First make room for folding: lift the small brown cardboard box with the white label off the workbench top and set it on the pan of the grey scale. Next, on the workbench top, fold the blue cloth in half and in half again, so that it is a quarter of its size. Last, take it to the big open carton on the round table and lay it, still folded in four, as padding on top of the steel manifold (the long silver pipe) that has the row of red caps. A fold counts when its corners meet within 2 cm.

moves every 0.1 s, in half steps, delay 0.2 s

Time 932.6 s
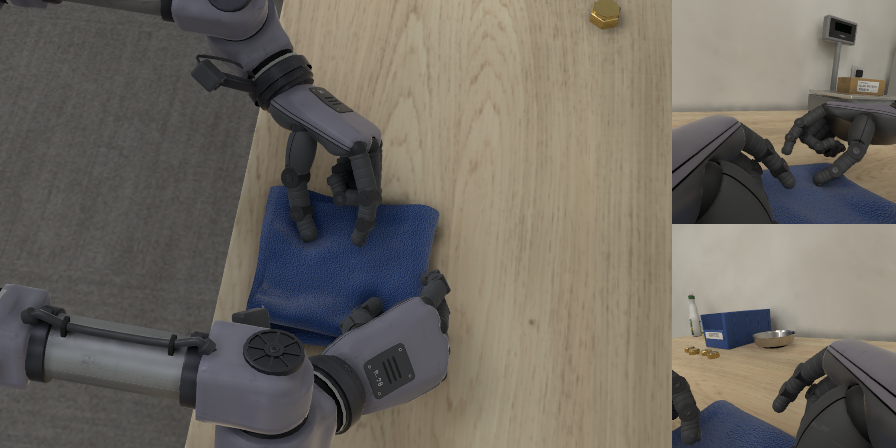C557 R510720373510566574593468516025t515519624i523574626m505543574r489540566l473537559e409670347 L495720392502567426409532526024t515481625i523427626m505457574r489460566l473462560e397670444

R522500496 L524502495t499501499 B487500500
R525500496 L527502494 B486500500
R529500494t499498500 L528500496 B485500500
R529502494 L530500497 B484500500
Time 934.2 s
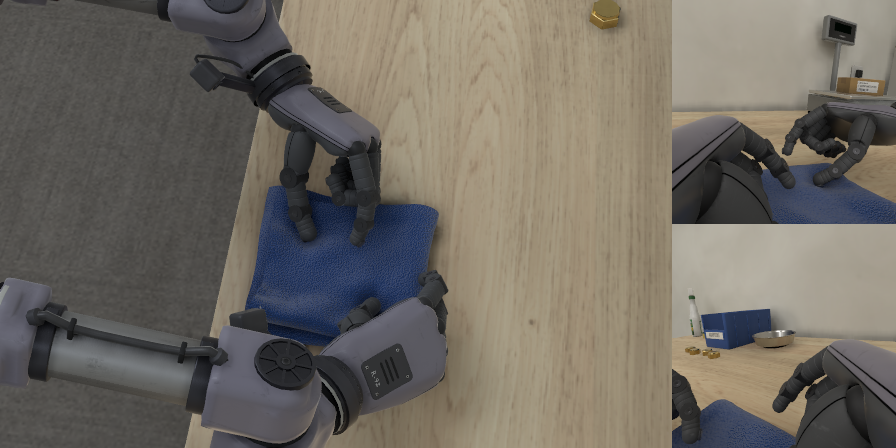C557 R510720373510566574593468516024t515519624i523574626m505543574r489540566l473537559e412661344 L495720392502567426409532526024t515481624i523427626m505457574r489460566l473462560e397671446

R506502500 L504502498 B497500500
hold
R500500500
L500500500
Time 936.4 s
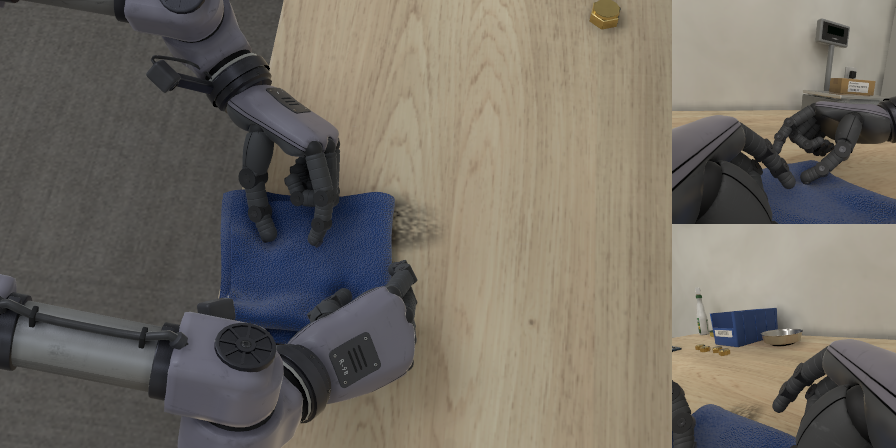C557 R502720376510566574593468517024t515520624i523574626m505543574r489540566l473537559e404663347 L484720392502566425409532526023t515480624i523427626m505457574r489460566l473462560e387671446

hold
hold
L499500501
R497498500 L499498501t499502500
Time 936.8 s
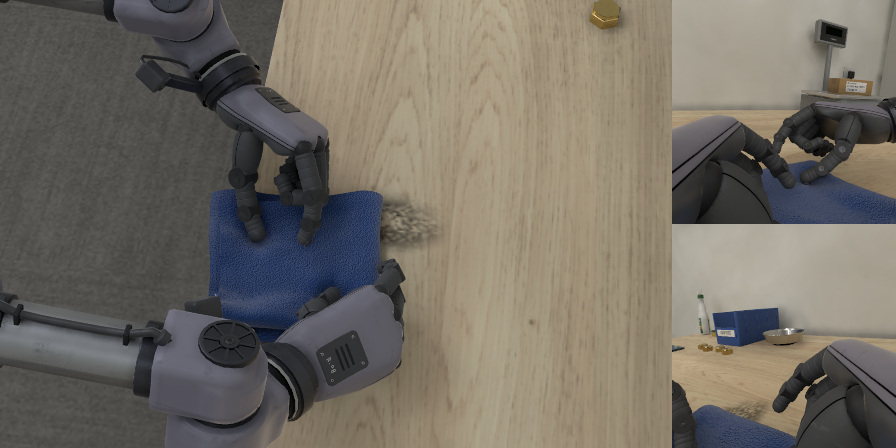C557 R501720376510566574593468517024t515520624i523574626m505543574r489540566l473537559e401665348 L483720392502566425409532526024t515481625i523427626m505457574r489460566l473462560e384671446

R496482499t500498500 L499488501
R490468499500502500500 L499476501500502500500
R476468497500506500500 L505472507500504500500
R463480496500510500500t500501500 L511474515500508500500t500499500
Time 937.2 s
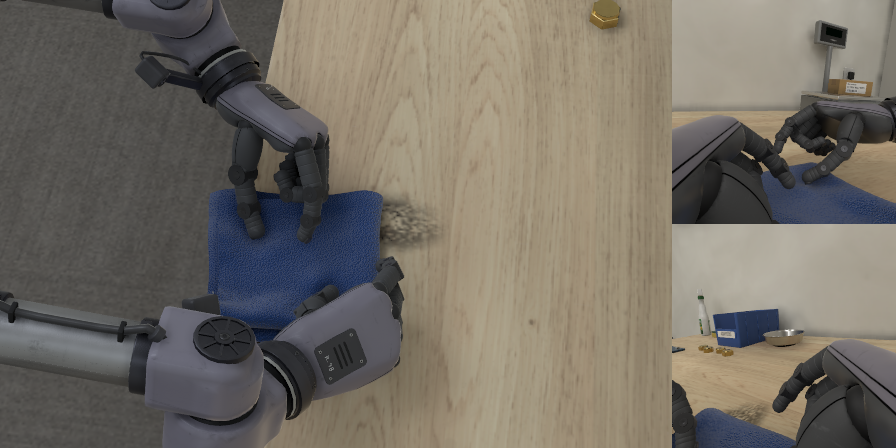C557 R500718376510566574593468517025t515519624i523574626m505543574r489540566l473537559e400665348 L482718393502566425409532526025t515482625i523427626m505457574r489460566l473462560e384671446

R452488494501512501500 L514480523500510500500
R450492495501510501500 L516488528500512500500
R449494494500510500500 L518492530500512500500
R456496495500510500500 L518494527500512500500
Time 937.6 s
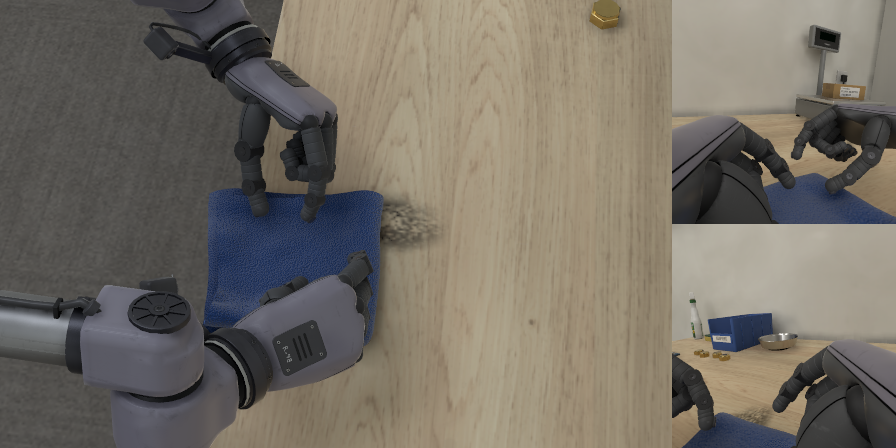C557 R492713375515566573594468510025t515519624i523574626m505543574r489540566l473537559e388669352 L484714396498566425411532531025t515482625i523427626m505457574r489460566l473462560e385672448

R470498497 L511494518500508500500
R489498498 L505498507
hold
hold
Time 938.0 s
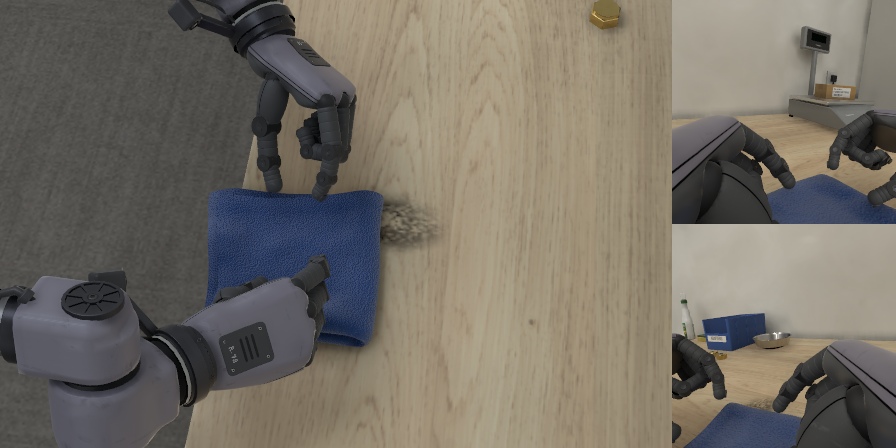C557 R485713374518567572595468505024t515519624i523574626m505543574r489540566l473537559e377671355 L487713401492566426413532538025t515481625i523427626m505457574r489460566l473462560e392672455

B499500500
B490500500
B475500500
B460500500
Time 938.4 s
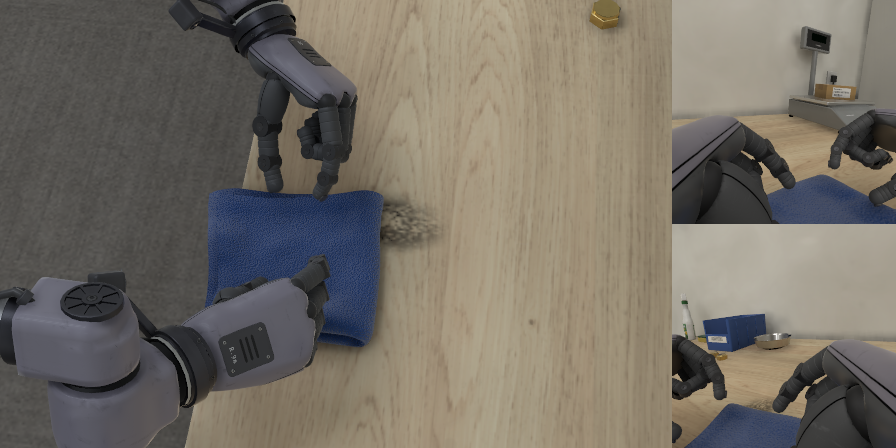C557 R485712374518566572595468505024t515519624i523574626m505543574r489540566l473537559e376671354 L487713401493566426413532537025t515481625i523427626m505457574r489460566l473462560e392672455

B452500500
B454500500
B467500500
B485500500
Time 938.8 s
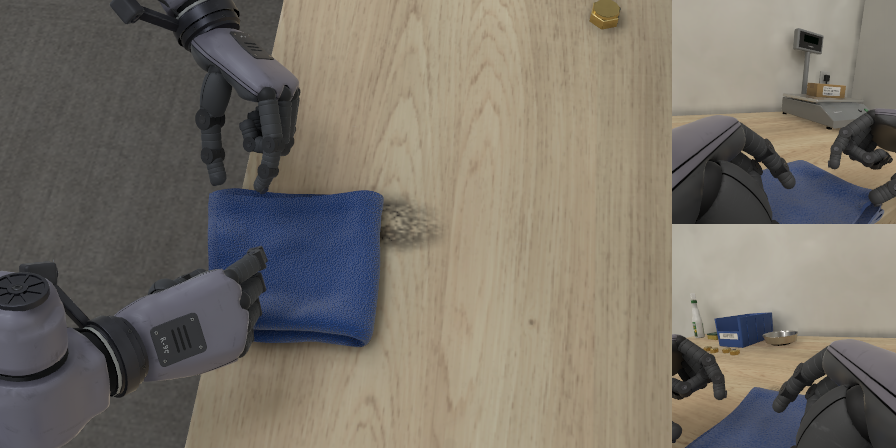C557 R468713377518567572595469505024t515519624i523574626m505543574r489540566l473537559e363671357 L470713403492566426413532538025t515481625i523427626m505457574r489460566l473462560e378672458

hold
hold
hold
hold
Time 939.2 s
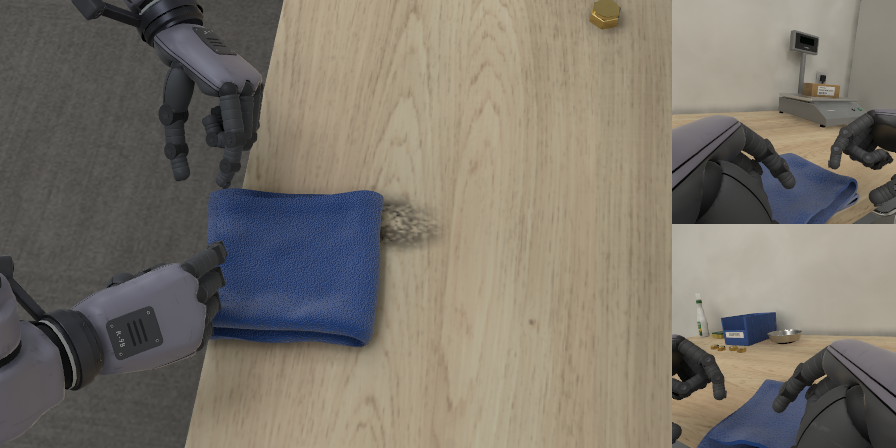C557 R463712378518566572595468505024t515519624i523574626m505543574r489540566l473537559e354671358 L465712404493566426413532537025t515481625i523427626m505457574r489460566l473462560e369672459

hold
hold
R502508504498502496500 L497514506498498493500
R503518506497504492500 L493530510496496483500
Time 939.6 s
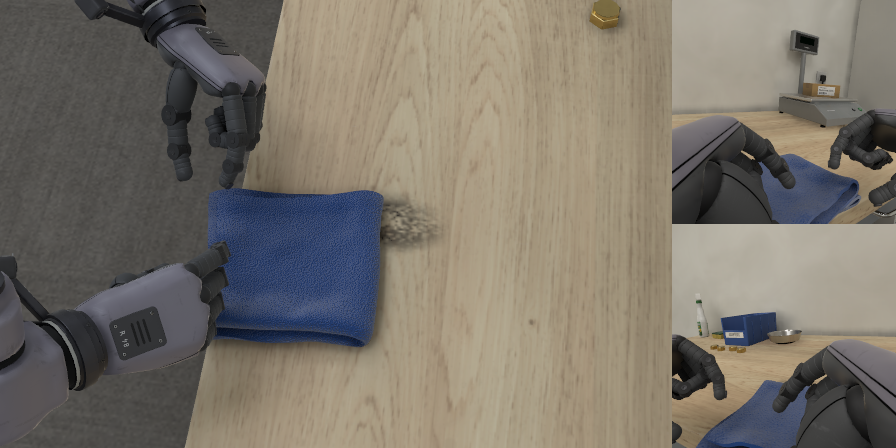C557 R463712378518566572595468505024t515519624i523574626m505543574r489540566l473537559e355671358 L465713404493566426413532537025t515481625i523427626m505457574r489460566l473462560e370672459

R502524510497504489500 L491538513496496480500
R503522508495504490500 L492536512496498480500
R504512504495502493500 L496522507498498487500
R501504501
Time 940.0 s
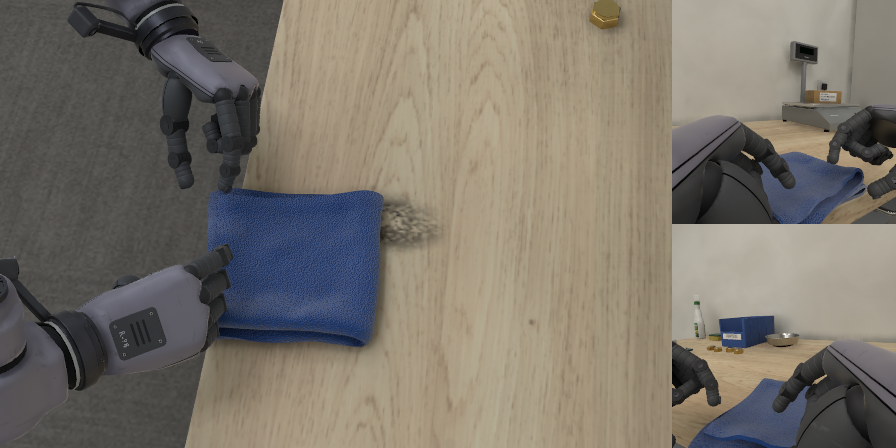C557 R463716379524567571593463504024t515519624i523574626m505543574r489540566l473537559e354671359 L464718406501565424416542535024t515481625i523427626m505457574r489460566l473462560e369672462

L500500500
hold
L501500499499500499500
L505502491492502490500
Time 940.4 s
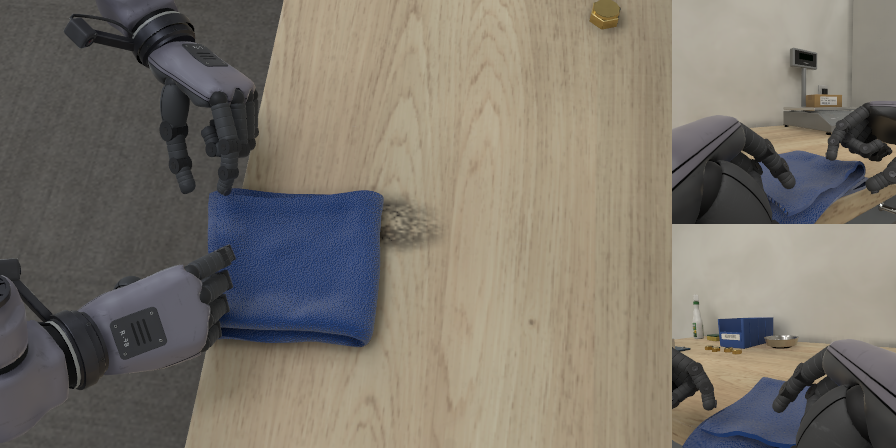C557 R464717379525567569592461504024t515519624i523574626m505543574r489540566l473537559e354671359 L464720407504565424418545534024t515481625i523427626m505457574r489460566l473462560e368672464

L509502484489502482500
L517504481491500486500
L522506482
L523504483
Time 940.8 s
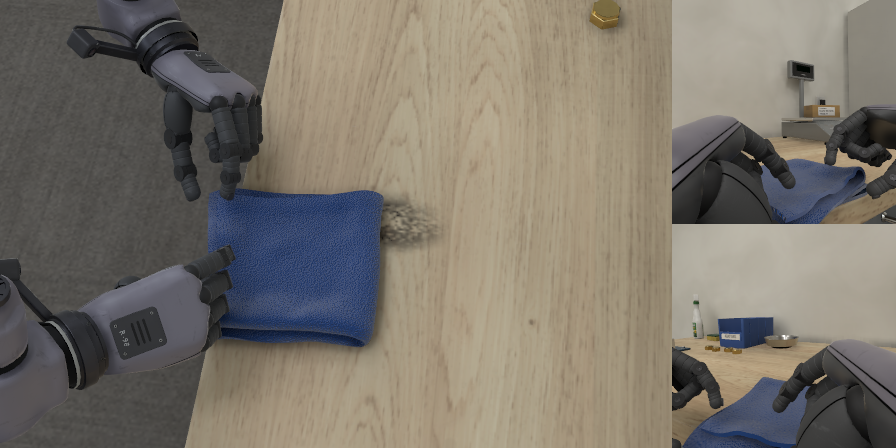C557 R464717379525567569592461504024t515519624i523574626m505543574r489540566l473537559e354671359 L465720405508560421422553532024t515481625i523427626m505457574r489460566l473462560e371672464

L522502488
L519498491
L519492493
L517490494
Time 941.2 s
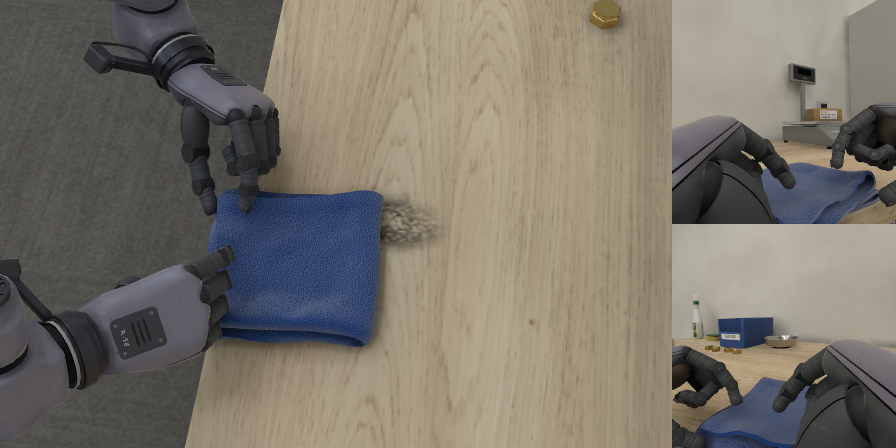C557 R464717379525567569592461504024t515519624i523574626m505543574r489540566l473537559e354671359 L470721402509559420422554531025t515481625i523427626m505457574r489460566l473462560e376671462

L517490494
L514490494
L508492497
hold
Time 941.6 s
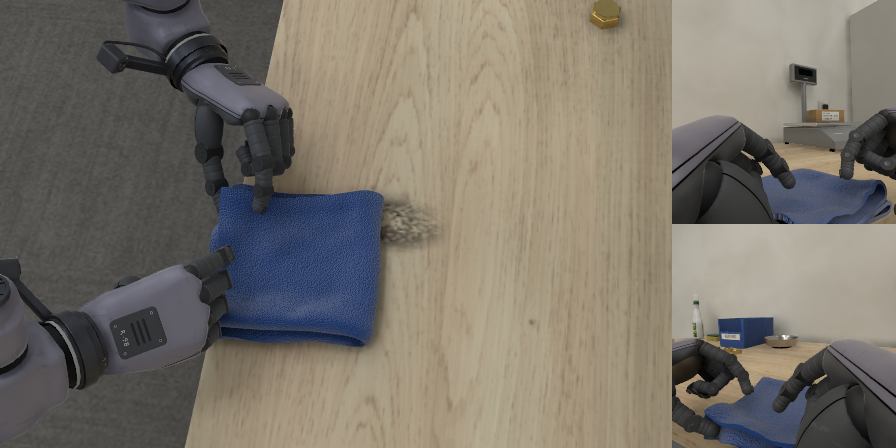C557 R464717379525567569592461504024t515519624i523574626m505543574r489540566l473537559e354671359 L474719400509559420422554531025t515481625i523427626m505457574r489460566l473462560e380671461

hold
hold
L501496499501500499500
L501490499
L501486499
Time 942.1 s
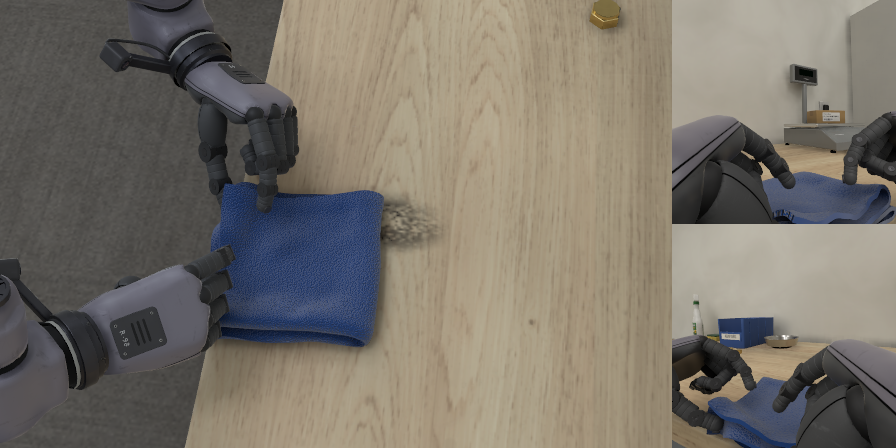C557 R464717379525567569592461504024t515519624i523574626m505543574r489540566l473537559e354671359 L474718400509559420422554531025t515481625i523427626m505457574r489460566l473462560e380671460

L499486499
L499490499
L500492497
hold
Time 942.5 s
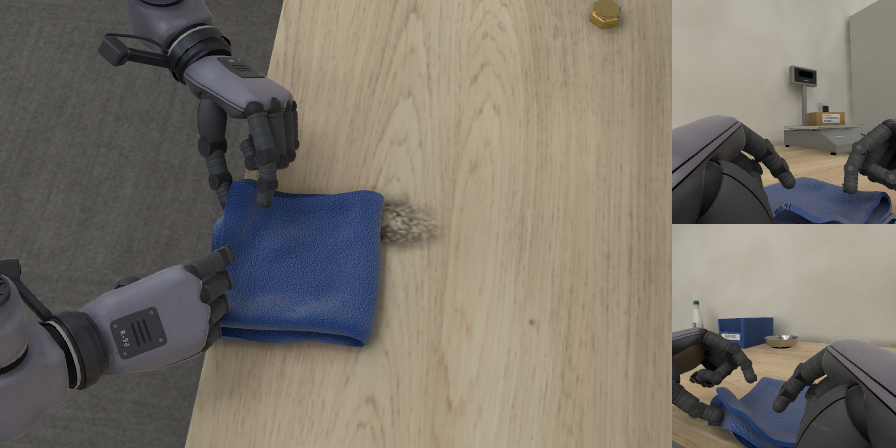C557 R464717379525567569592461504024t515519624i523574626m505543574r489540566l473537559e354671359 L474716400509560420422554532025t515481625i523427626m505457574r489460566l473462560e379671460

hold
hold
L493500505
L485502508
L479504511
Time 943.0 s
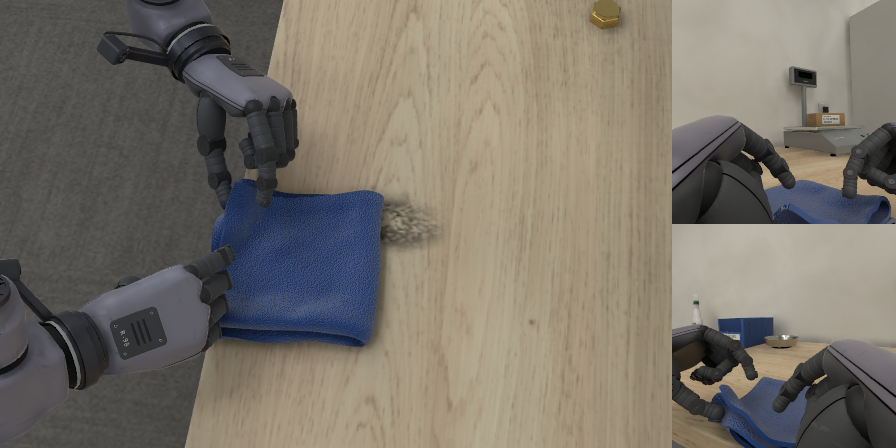C557 R464717379525567569592461504024t515519624i523574626m505543574r489540566l473537559e354671359 L474715399509560420422554532025t515481625i523427626m505457574r489460566l473462560e378671459

L479506511
L481508509
L481512509
L479512511
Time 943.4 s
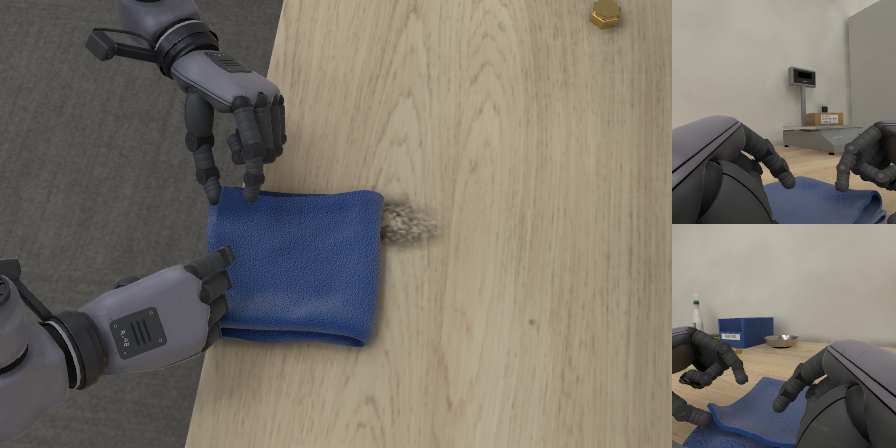C557 R464717379525567569592461504024t515519624i523574626m505543574r489540566l473537559e354671359 L471716401509560420422554532024t515481625i523427626m505457574r489460566l473462560e375671461

L479510514
L478508515
L478506518
L484502515
